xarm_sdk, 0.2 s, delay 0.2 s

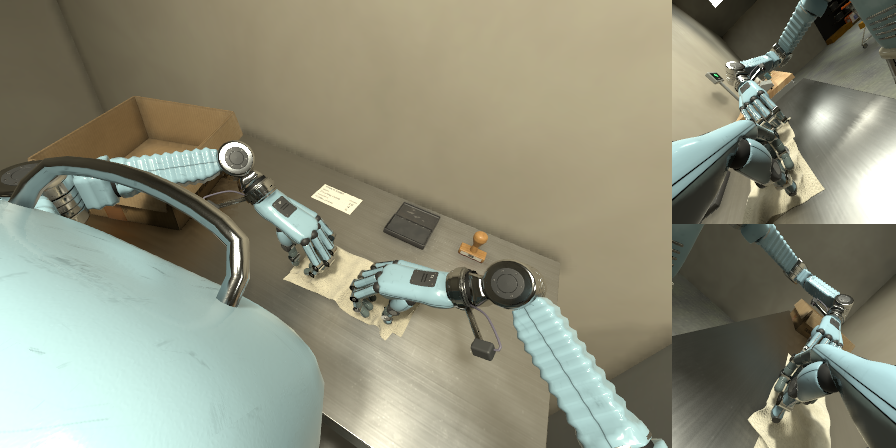R 478 -31 939, 0 2 -100, -9 100 2, 24, tips 17 69 126, 25 110 127, 7 109 128, -11 110 122, -27 112 107. L 495 155 938, 3 -1 -100, -4 100 -1, 18, tips 16 -73 128, 25 -107 127, 6 -107 127, -11 -109 122, -28 -111 106. Camera 135 -91 1462, 66 33 -68, 51 -85 9
right.set_servo_cartesian([477.8, -30.8, 938.6, 178.6, 0.0, -175.0])
right.set_gripper_position(190)
right.move_thumb(16.5, 69.0, 126.3)
right.move_index(24.7, 109.9, 127.4)
right.move_middle(6.5, 109.4, 127.5)
right.move_ring(-11.5, 110.0, 122.0)
right.move_little(-27.3, 112.2, 106.6)
left.set_servo_cartesian([495.1, 154.7, 938.2, -179.3, 1.8, -177.9])
left.set_gripper_position(138)
left.move_thumb(16.5, -72.9, 127.8)
left.move_index(24.9, -106.5, 127.0)
left.move_middle(6.5, -107.3, 127.0)
left.move_ring(-11.4, -109.0, 122.3)
left.move_little(-27.8, -111.2, 105.9)

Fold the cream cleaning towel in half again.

right.set_servo_cartesian([477.4, -30.9, 935.3, 178.2, -0.1, -174.6])
right.set_gripper_position(184)
right.move_thumb(16.0, 69.0, 128.3)
right.move_index(24.7, 108.9, 127.4)
right.move_middle(6.6, 109.2, 127.5)
right.move_ring(-11.5, 110.2, 122.1)
right.move_little(-27.3, 112.4, 106.6)
left.set_servo_cartesian([495.1, 154.7, 934.8, -179.0, 1.8, -177.9])
left.set_gripper_position(174)
left.move_thumb(16.1, -69.6, 128.5)
left.move_index(24.9, -108.5, 127.6)
left.move_middle(6.5, -108.0, 127.0)
left.move_ring(-11.4, -110.0, 122.3)
left.move_little(-27.7, -111.7, 105.9)
